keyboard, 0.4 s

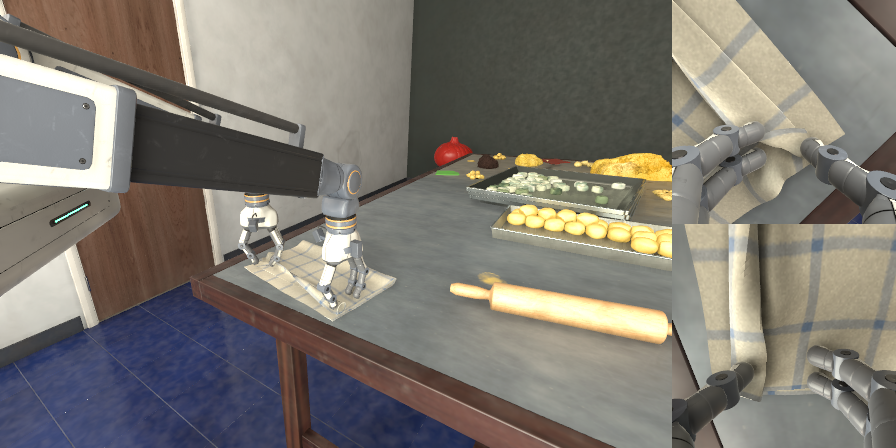R 6 385 636, 1 100 2, 70 -3 72, 41, tips 0 -32 145, 12 26 146, -12 26 146. L -198 385 823, 0 100 0, -100 0 3, 26, tips 0 21 145, 12 -23 146, -12 -21 146. Camera 404, -1 34 94, 100 3 0

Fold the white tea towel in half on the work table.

R> a1 s1 x1 thumb 0 4 0 L> a1 x16 thumb 0 -13 -3 index 0 11 -2 middle 0 8 -2
